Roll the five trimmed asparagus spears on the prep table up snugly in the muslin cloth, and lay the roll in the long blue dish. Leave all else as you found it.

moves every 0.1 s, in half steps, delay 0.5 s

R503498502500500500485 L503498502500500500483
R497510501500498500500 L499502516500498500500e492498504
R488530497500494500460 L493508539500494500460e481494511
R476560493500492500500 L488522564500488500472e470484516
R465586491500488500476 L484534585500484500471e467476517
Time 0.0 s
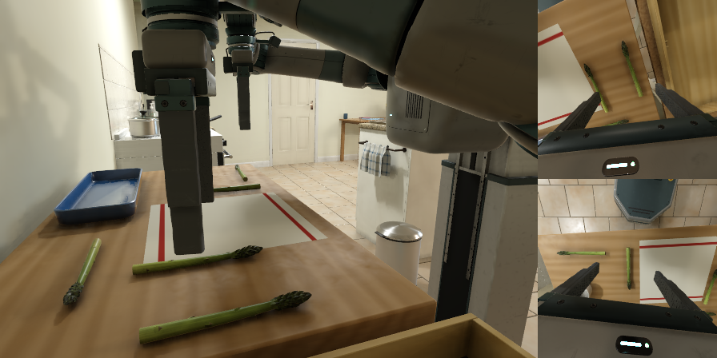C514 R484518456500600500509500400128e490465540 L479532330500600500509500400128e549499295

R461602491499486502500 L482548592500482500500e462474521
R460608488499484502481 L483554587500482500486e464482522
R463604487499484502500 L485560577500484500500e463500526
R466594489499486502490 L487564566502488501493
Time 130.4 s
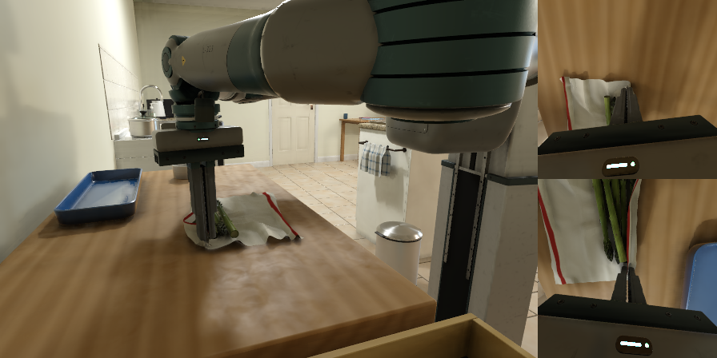C514 R458556427500600501400500494002e484490508 L472555372501600499411500455002e529491309

L502498501500500500504
R502498501500500500504
R502498501
hold
hold
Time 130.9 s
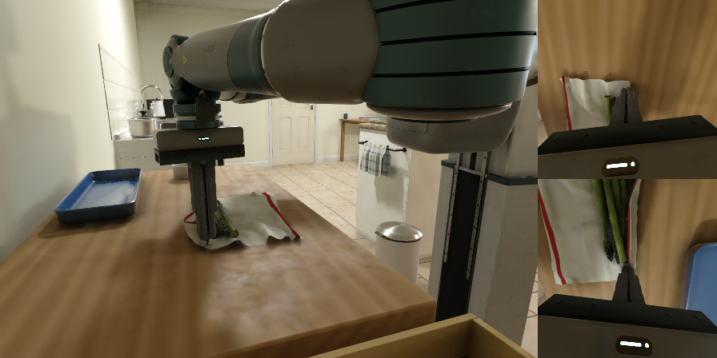C514 R458556427500600501400500494002e484490508 L472555372500600499411500455002e529491309

hold
R499494502500498500500 L501494503500502500500
R496488502500494500500 L497490501500504500500
R490484501498492499500 L492486497500506500500
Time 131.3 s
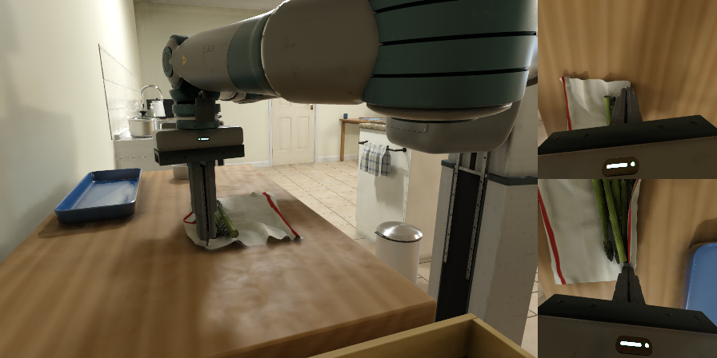C514 R458556427500600501400500494002e484490508 L472555371500600499411500455002e529491309

R484484499498488499500 L487486494500508500500
R478486497500488500500 L483488493500510500500
R474490495500486500500 L479492491500510500500
R468492493499488502500 L474496488499510502500
R463496494499488502500 L469498484499512502500
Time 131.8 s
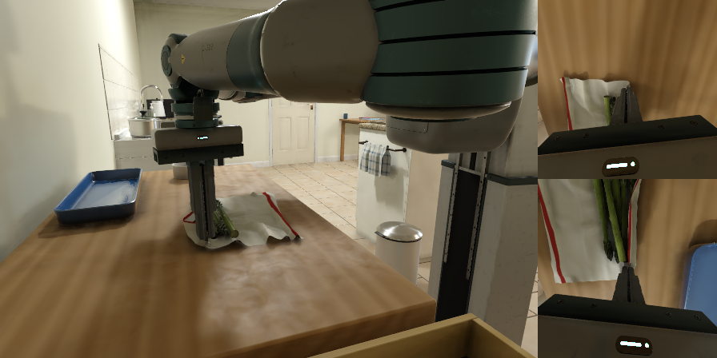C514 R457555427500600501400500492002e484489508 L472554371501600500410500456002e529491309

R461498493499488502500 L467500485499512502500
R464502493501486503500 L468502486499510502500
R467506492501486503500 L472508488499510502500
R468510493499488502500 L475512491500508500500e491502511
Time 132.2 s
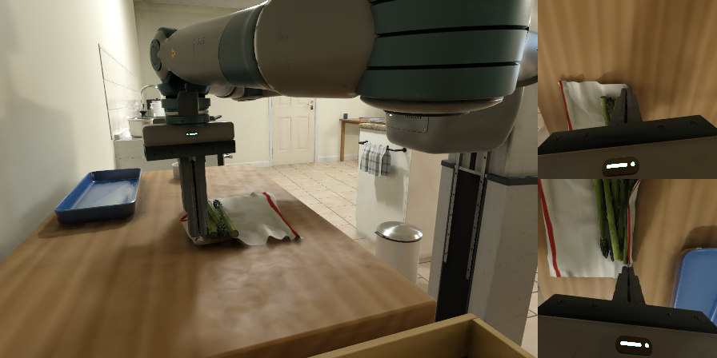C514 R454553426501600501401501485002e484488506 L469553370501600500408501461002e528490309

R470512494500490500500 L478512493500508500500e491502511
R473514497 L479510496e489504512
R479510498 L482510495e489506512
R484506499499498502500 L486508496e491504511
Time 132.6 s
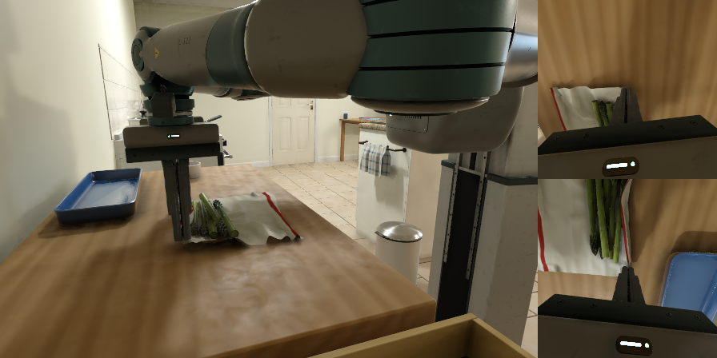C514 R447554425500600500403500477002e484487502 L463553367500600499406500467002e526490311

R488504499 L491506496
L494502498
hold
hold
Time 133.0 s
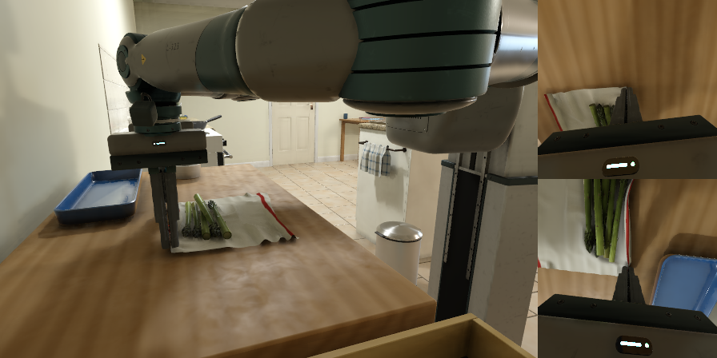C514 R442556423500600501404501472002e484488498 L459556365501600500404501471002e525490312

R501498503
hold
hold
hold
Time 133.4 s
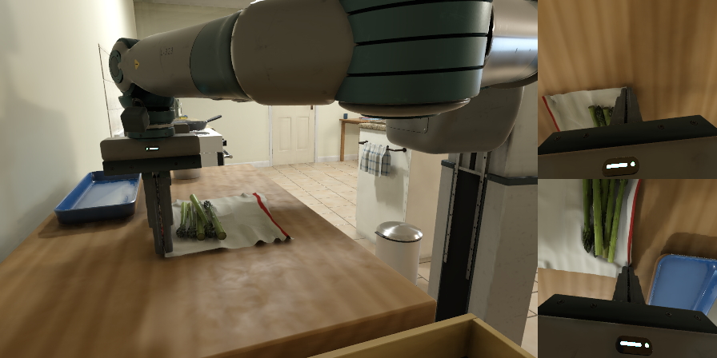C514 R440557423500600500404500471002e484488496 L457557364501600499404500471002e524490313

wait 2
R503488502 L503488502
R505482503 L503482502
R508486506 L507484504
R513496506 L511496505
R516506506 L516508506
R518512505 L518512505
R518512505 L520512506
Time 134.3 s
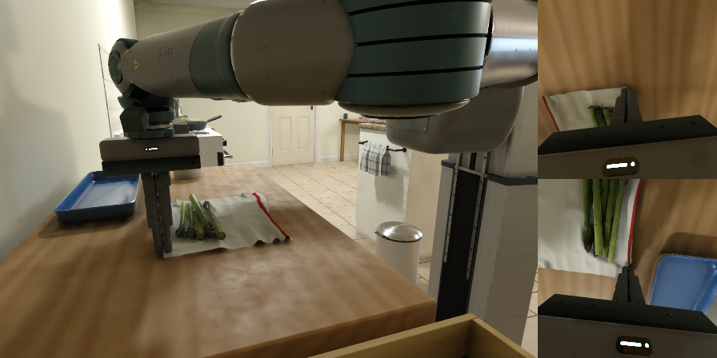C514 R439557423500600500404500471002e484488496 L457557364501600499404500471002e524490313

R518510505 L517510507
R514506504 L513506506
hold
hold
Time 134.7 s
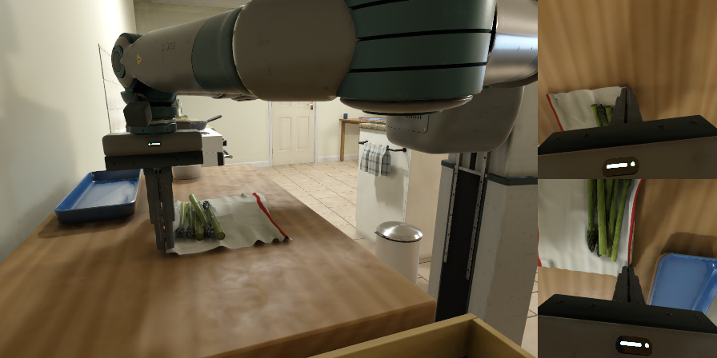C514 R441556423500600500404500472002e484488497 L458556365500600499404500471002e525490313

hold
R493496503 L494494498
R486492500 L484490494
R478492497 L477492494
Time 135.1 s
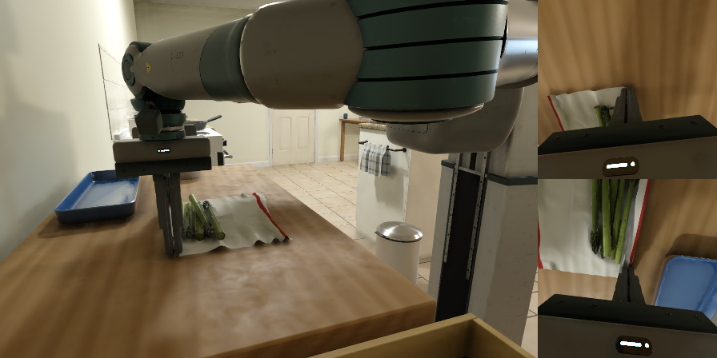C514 R443558424500600500404500471002e484489499 L461558366500600499404500471002e526491312

R476496496500500500514 L476496493500500500514
R479498496500500500507 L479500496500500500507
R483500496500500500505 L485498497
R482498495 L485498497499500502510
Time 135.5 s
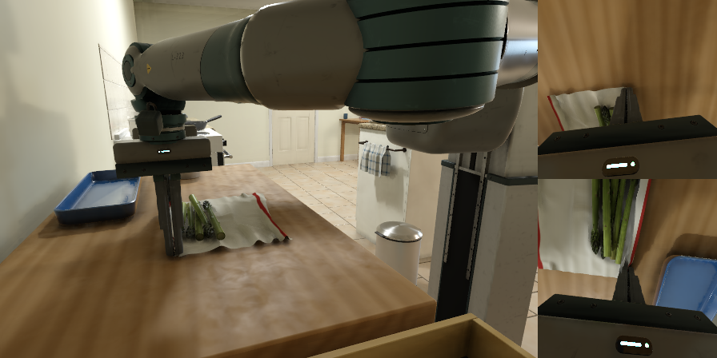C514 R443558424500600500404500472002e484489499 L460558365501600499404500471002e526491312

R479498496501500503512 L481496497499500502512
R479496496 L479496496
R481494497 L481492497
R487478498500500500500 L487478498
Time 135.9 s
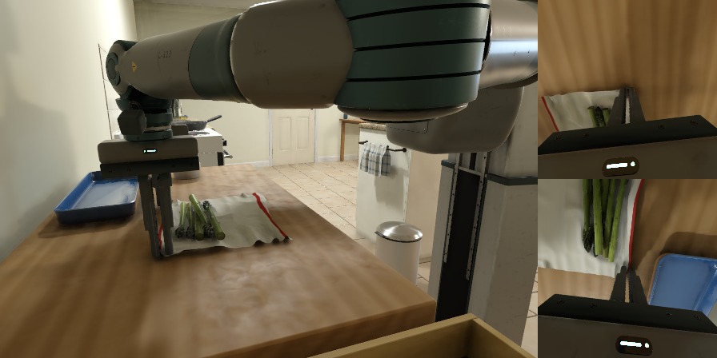C514 R439558423500600500404501472008e484489496 L456558364501600500404501471008e524491313

R497462498500500500504 L494460501500500500504
R509446501 L507444504
R517442507 L515440510
R520450528 L518452527
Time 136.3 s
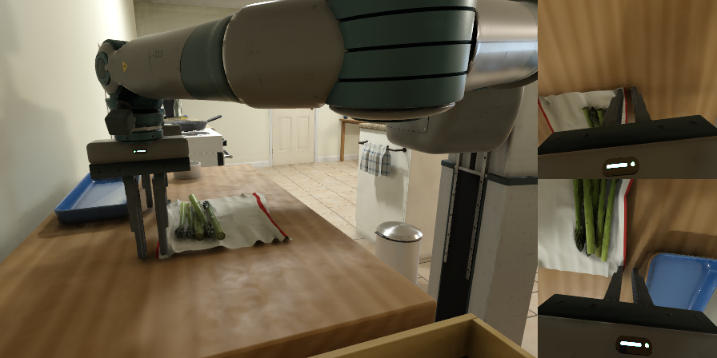C514 R435558422500600501404500472020e485488492 L453558363501600500404501471020e523491315

R522464550500500500503 L521468545500498500500e489486512
R524476579 L521482569e478492526
R528480598 L522488589500496500500e472496534
R530484609 L523492602500496500500e467498543
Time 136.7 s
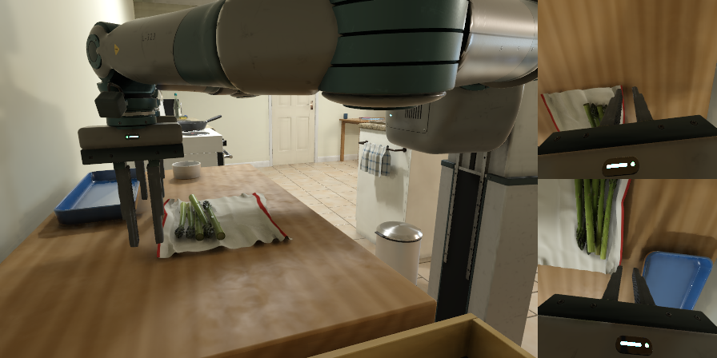C514 R434552421500600501404500472024e485485490 L452551363501600500404501471024e522489315

R531486612 L525492606500494500500
R531492605 L524498608500492500500
R529498597498500499504 L523502607500488500500
R524502579 L518506599500488500500
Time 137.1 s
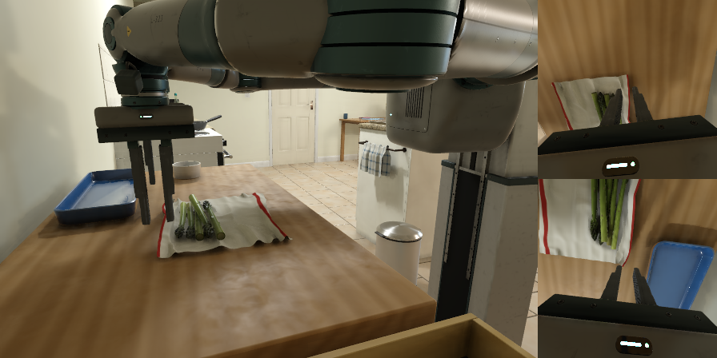C514 R438546430499600501404499472027e484482500 L455546371500600500405500470024e521485317

R517502562501500498497 L516508588500488500500
R512502537 L513508571500488500500
L512508554
R504498505 L509504533
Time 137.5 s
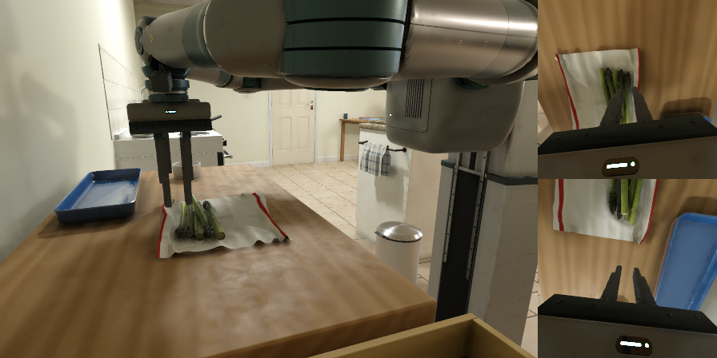C514 R442544448499600500404499471027e484481520 L458546388500600499406500466024e515485324

R502498501
hold
hold
L502498501500498500500
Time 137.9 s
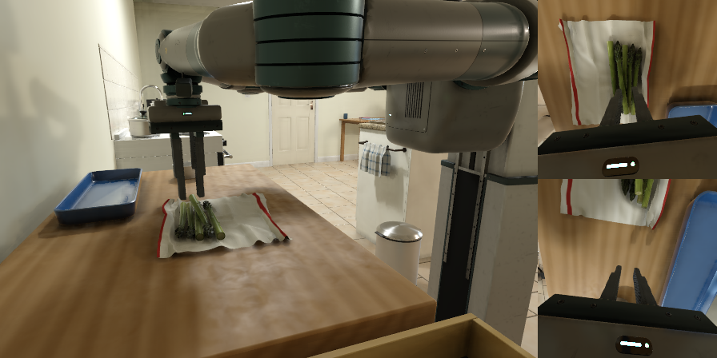C514 R444544458499600500404500471028e487482531 L460547403500600499409500459024e509487333

hold
hold
hold
hold
hold
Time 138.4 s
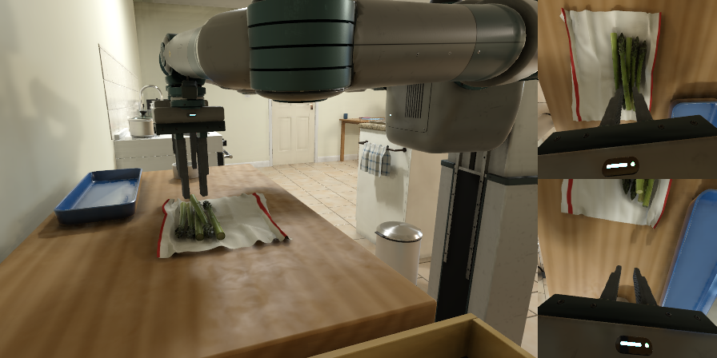C514 R445544458500600501404500471028e487482532 L461548406500600499409500458024e508487336

R503498499 L502500497
hold
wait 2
R503498499
hold
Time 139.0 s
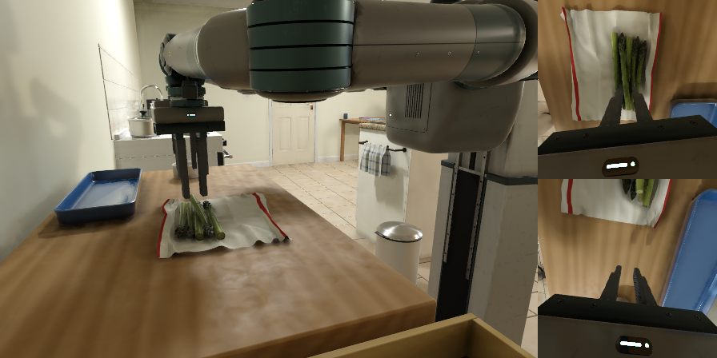C514 R445545458500600501404500471028e487482532 L461548406500600499409500458024e508487336

hold
L506502499504502501500
L509506497509506504503
L511514498516508506500
L513518499517508507497
L510520499514506504500
L507520500
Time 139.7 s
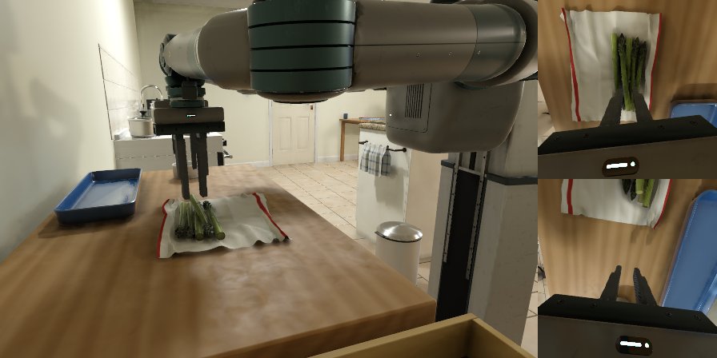C514 R445545458500600501404500471028e487482531 L461548405500600499409500458024e508488335

L503516502
L502512504
hold
L503504502
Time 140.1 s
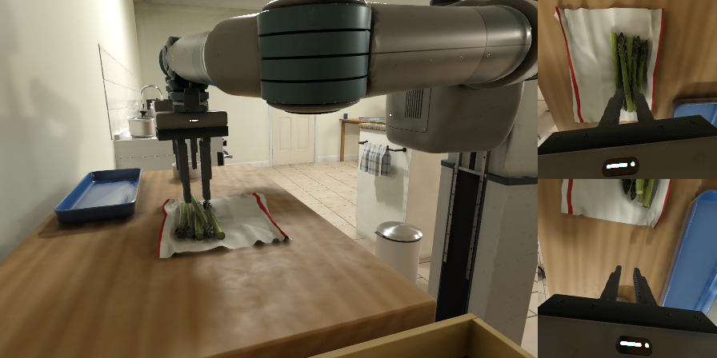C514 R445545458500600501404500471028e487482531 L462550405498600506408501461022e511490331

hold
hold
hold
L500500500500500500503
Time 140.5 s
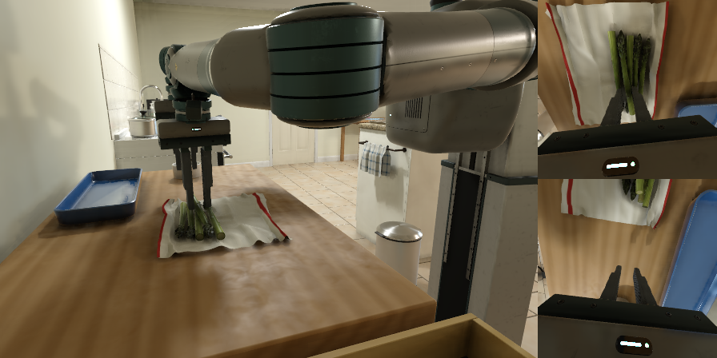C514 R445545458500600501404500471028e487482531 L463553405497600510407501462022e512493329

L498504499500500500497
hold
L500502500500500500497
L502498501
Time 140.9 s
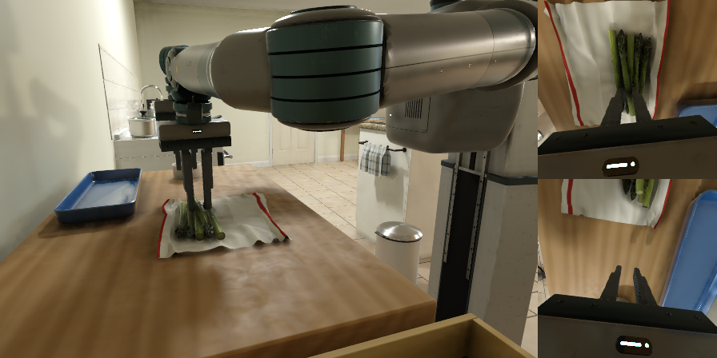C514 R445545458500600501404500471028e487482531 L463554405497599510407501462022e512494329

L502498501500500500497
hold
L503498499500500500497
hold
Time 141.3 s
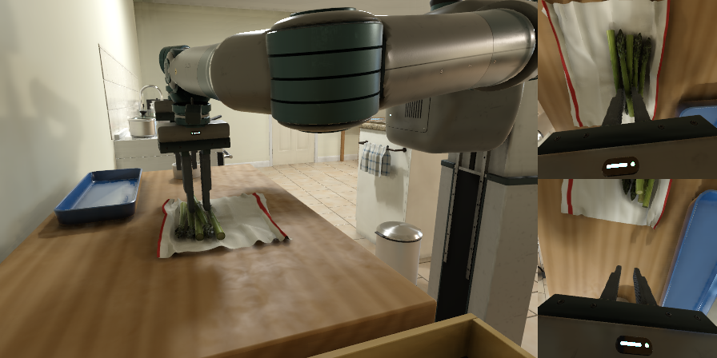C514 R445545458500600501404500471028e487482531 L462555405497599510407501462016e512494329

hold
hold
hold
L502494501497500501500
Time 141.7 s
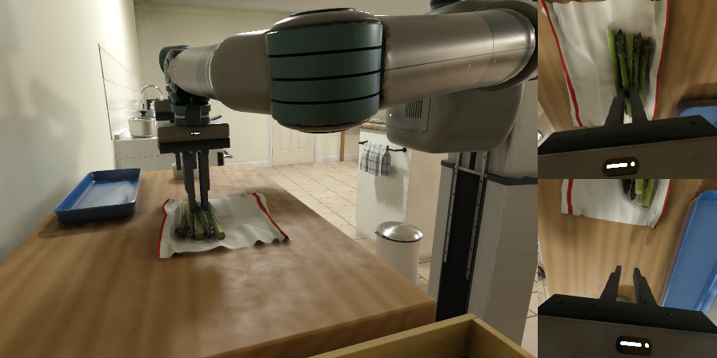C514 R445545458500600501404500471028e487482531 L462555405498599510407501462013e512494329

L502490501494500498500
L502484501489502498500
L502482501488502497500
L498484499488508497500e482480527
L497486498489512498500e486480522
L494490498494516498500
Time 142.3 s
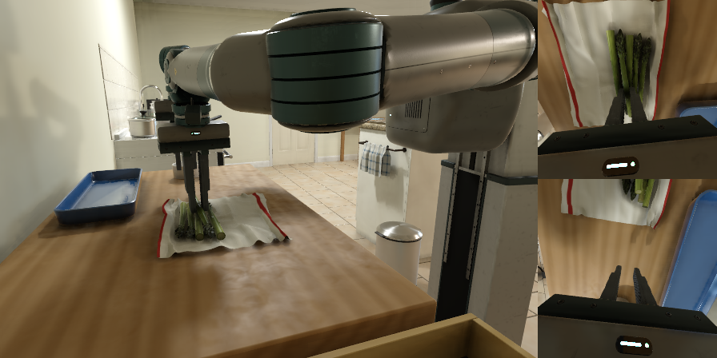C514 R445545458500600501404500471028e487482531 L462555405498600509407501462012e512494329

L494494498496516499500
L494498498497516501500
L497500498497514501500
L497502498498510499500
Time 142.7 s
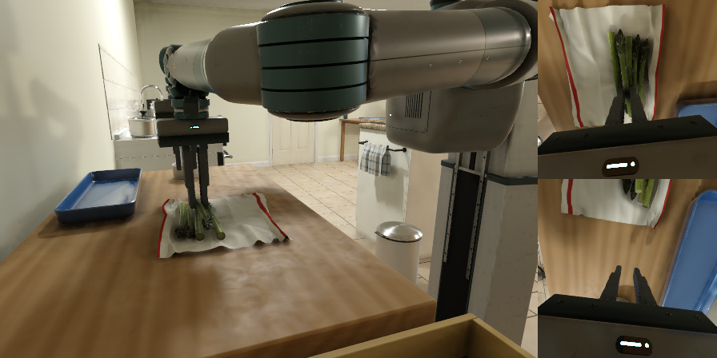C514 R445545458500600501404500471028e487482531 L462553405499600503407501464012e510491332

L497502498500508500500
L498502499
hold
hold
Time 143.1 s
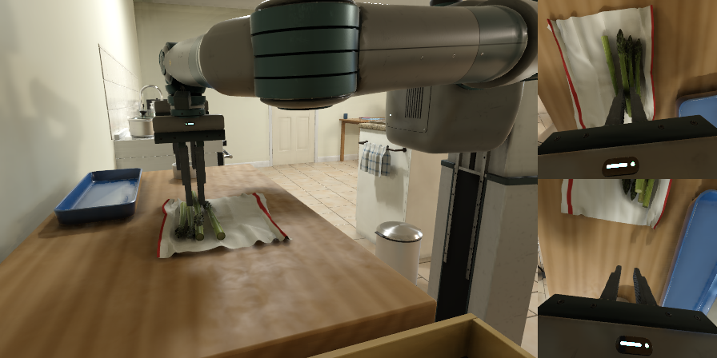C514 R445545458500600501404500471028e487482531 L461552405500600500404500473012e509489334

hold
L504502501
L506506502
L504510501
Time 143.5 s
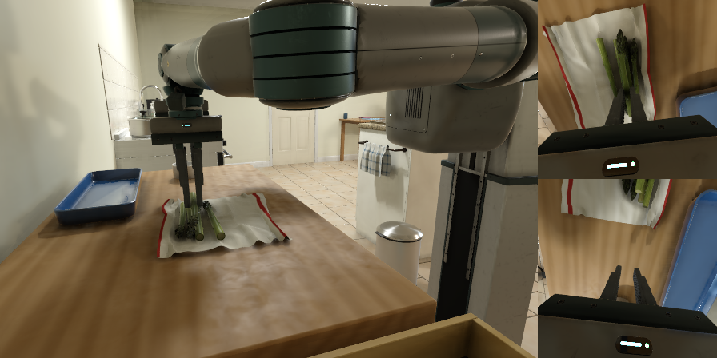C514 R445545458500600501404500471028e487482531 L460552404501600500402501478012e508489335

L503510502
L502506501500498500500
L502502501500498500504
hold
L502500501500500500504
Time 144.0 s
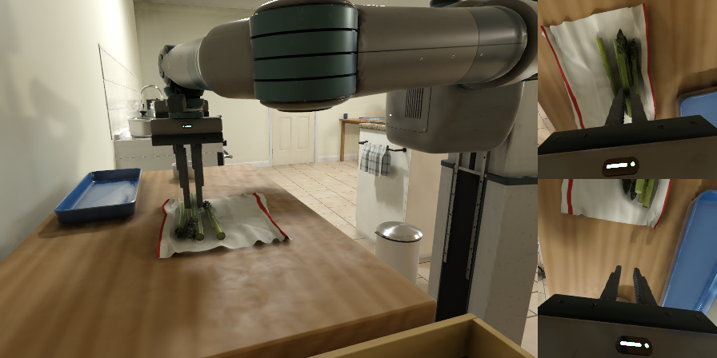C514 R445545458500600501404500471028e487482531 L460553404500600500402500478012e508490335

L502498501
L502494501
L503482499
L503472499
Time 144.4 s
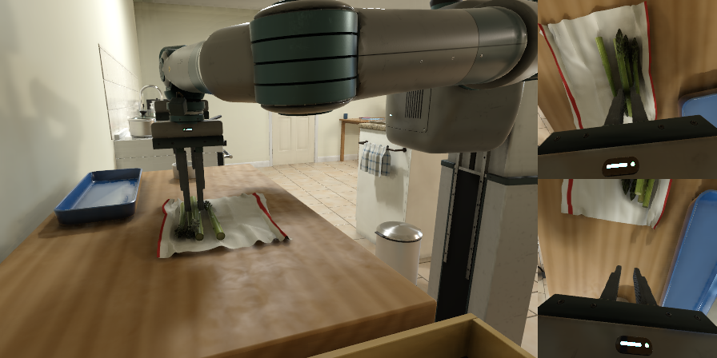C514 R445545458500600501404500471028e487482531 L460554404500600500403500477017e509491335

L506470499
L509476497500496500500
L517484492500494500500
L524488485500492500500
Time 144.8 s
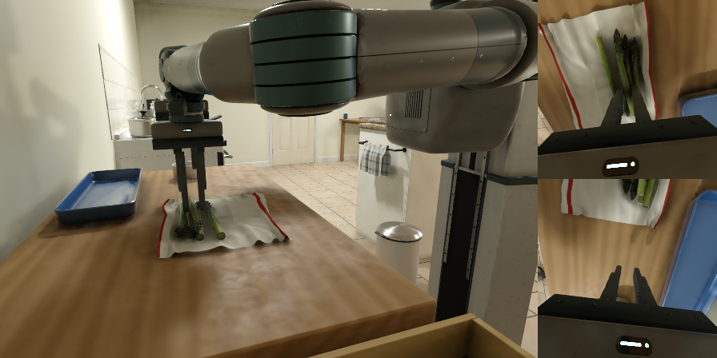C514 R445545458500600501404500471028e487482531 L460555404501600500403501477021e508491335

L536494478500492500500
L545500475500492500500
L543506478500492500500
L536510483
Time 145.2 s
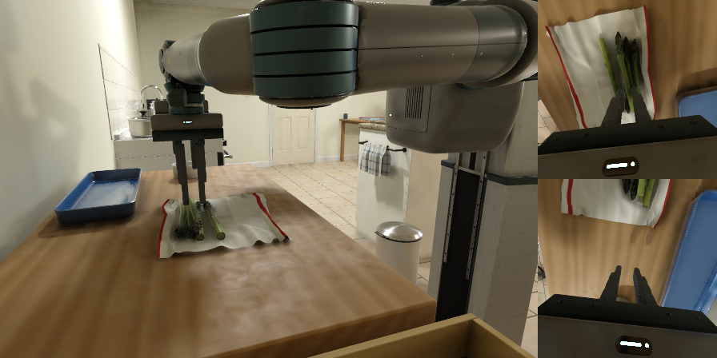C514 R445545458500600501404500471028e487482531 L461550404500600500403500477021e509489334

L523520491
L514528497
L507532500
L506528499e499512504
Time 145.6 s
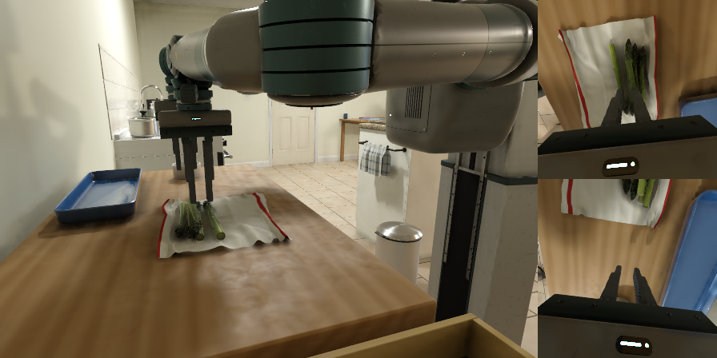C514 R445545458500600501404500471028e487482531 L466549401500600500404500472021e511488330

L503518499e500502500
Le498500503
L502500501
hold
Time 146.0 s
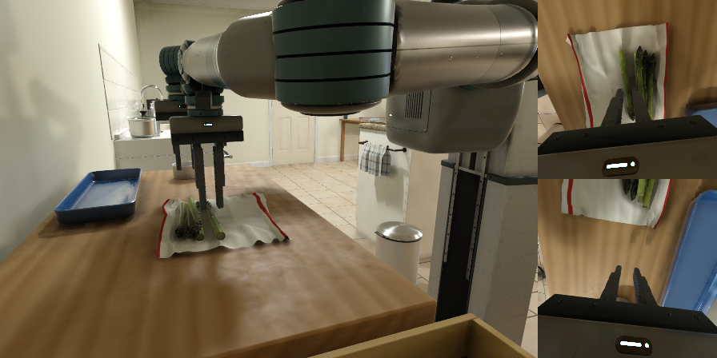C514 R445544458500600501404500471028e487482531 L470553399500600500405500470021e514491326

hold
L502502501
L501506503500498500497
L501508503
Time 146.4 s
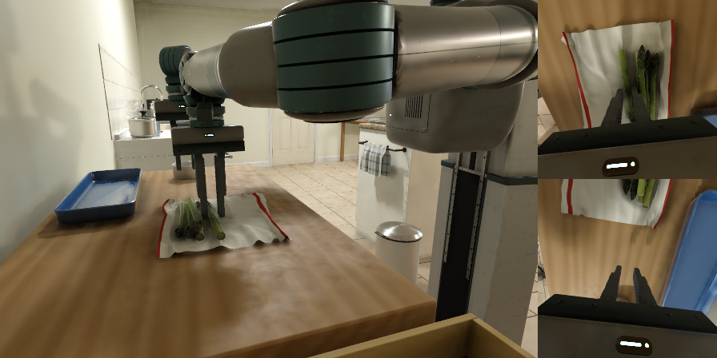C514 R445545458500600501404500471028e487482531 L471557399500600500405500470021e514492326

L502506501
hold
hold
L502498501500500500497
hold
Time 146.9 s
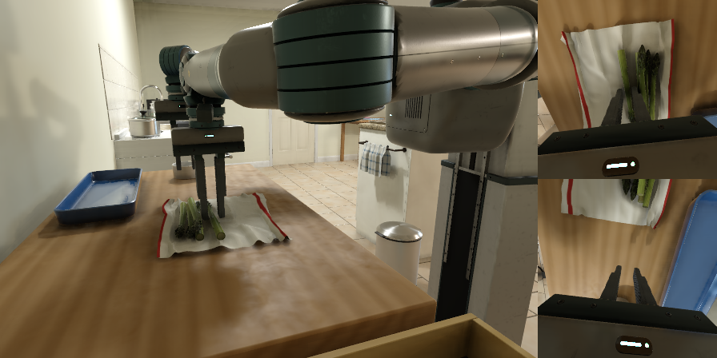C514 R445545458500600501404500471028e487482531 L471557399500600500405500470018e514492326

L502498501500500500497
hold
L503498499499500502497
hold
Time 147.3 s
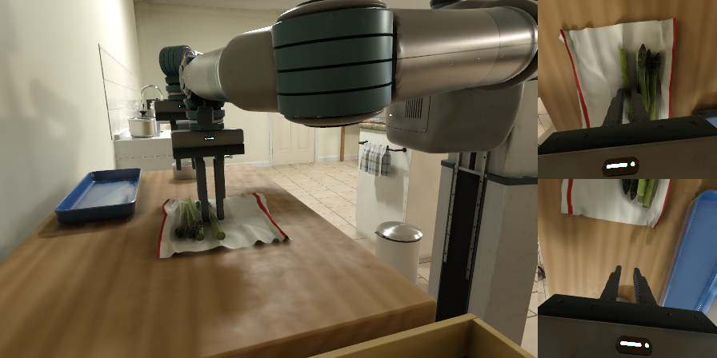C514 R445545458500600501404500471028e487482531 L470558399501600500405500469018e514493326

hold
hold
hold
L503494502
